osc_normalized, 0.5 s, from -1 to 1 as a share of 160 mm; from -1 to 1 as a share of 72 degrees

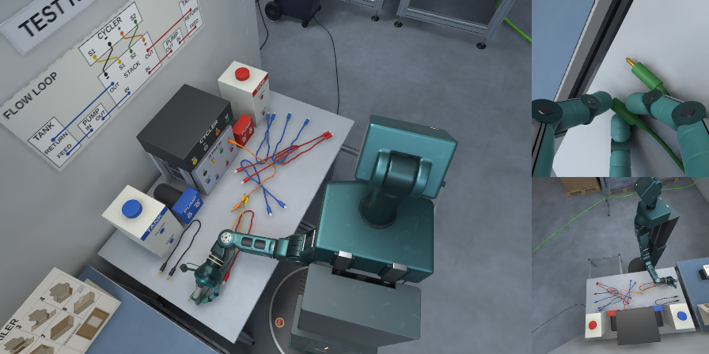R -127 458 839, -65 20 -73, 70 -21 -68, 14, tips 0 -18 152, 13 7 152, -11 6 152. Base. Camera -247 103 2055, 47 18 -86, 25 -97 -6

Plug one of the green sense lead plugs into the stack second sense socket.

[0.012, -0.001, 0.003, 0.027, 0.123, 0.000, 0.99, 0.000, 0.000, 0.000, 0.000, 0.000, 0.000, 0.000, 0.000, 0.000, 0.000, 0.000, 0.000]
